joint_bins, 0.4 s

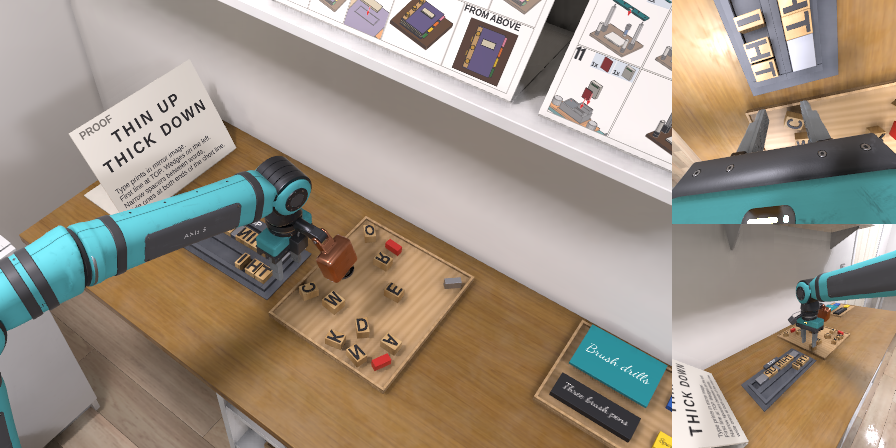R joints 18 6 98 0 76 78, 679 -201 76, 0 0 -100, 99 -10 0, 45. Base. Camera 13 -717 1137, 57 34 -75, 52 -85 1

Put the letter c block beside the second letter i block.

136 132 125 129 128 175 105 128 128 128
